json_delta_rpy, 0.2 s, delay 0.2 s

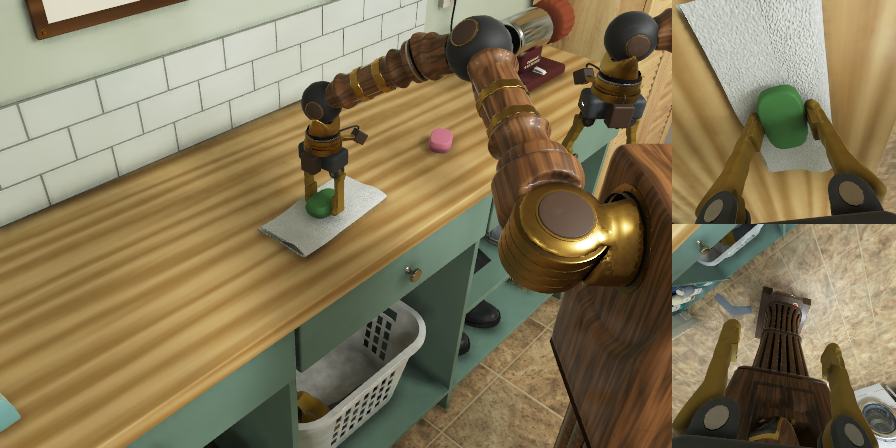R 359 64 1078, 0 0 -100, 0 -100 0, 100. L 471 510 916, 1 -1 -100, -64 -77 0, 50. Camera -526 487 1626, 79 0 -61, 0 -100 1

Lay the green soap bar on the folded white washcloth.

{"left": {"grip": 0.40}}
